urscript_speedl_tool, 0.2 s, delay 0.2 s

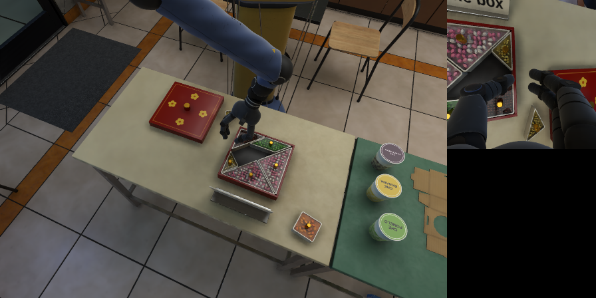R 37 901 555, -37 90 -22, -86 -24 46, 28, tips 0 -26 177, 15 24 178, -15 25 178. Base. Camera 1817, 0 88 48, 100 0 0

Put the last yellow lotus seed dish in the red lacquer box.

speedl(in_tool([-0.193, 0.147, -0.031, -0.18, -0.18, 0.69]), a=5)
rq_move(208)
set_thumb([0.000, 0.000, 0.000])
set_index([0.000, 0.000, 0.000])
set_middle([0.000, 0.000, 0.000])
set_base([0.000, 0.000, 0.00])
